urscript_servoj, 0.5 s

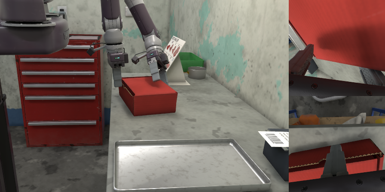R joints -42 38 33 102 -45 6 85, 324 26 76, 9 -2 -100, -2 100 -2, 0. L joints -4 47 54 50 66 48 -86, 491 6 78, 1 -68 -73, 59 60 -55, 94. Torso joints 873. Base. Camera 176 -943 358, 24 92 -32, 97 -24 3
servoj([-0.7331, 0.6550, 0.5709, 1.7882, -0.7806, 0.1037, 1.4909]) # right
rq_move(255) # right
servoj([-0.0752, 0.8167, 0.9384, 0.8764, 1.1538, 0.8345, -1.4993]) # left
rq_move(1) # left
set_torso([0.873])
set_base([0.000, 0.000, 0.0000])

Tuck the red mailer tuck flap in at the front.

servoj([-0.6955, 0.7551, 0.4434, 1.8066, -0.7274, 0.1044, 1.4001]) # right
servoj([-0.0755, 0.8143, 0.9400, 0.8777, 1.1557, 0.8330, -1.5006]) # left
set_base([0.000, 0.000, -0.0001])
